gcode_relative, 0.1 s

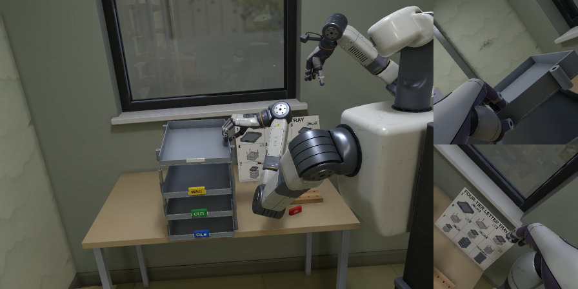R 609 -47 503, 0 0 -100, 100 0 0, 96, tips 15 -12 123, 21 106 124, 4 106 125, -13 107 122, -28 104 102. L 569 322 331, 21 57 -80, -23 -76 -60, 1, tips 16 -38 124, 20 -55 126, 5 -52 124, -12 -50 121, -27 -61 109. Base. Camera -579 564 761, 92 -16 -36, -20 -98 -8

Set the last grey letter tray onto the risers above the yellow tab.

T2 G91 G1 X0.1 Y0.0 Z-1.2 A0.0 B0.0 C0.0 S0.0
T2 M100 (little) -1.2 0.0 0.0
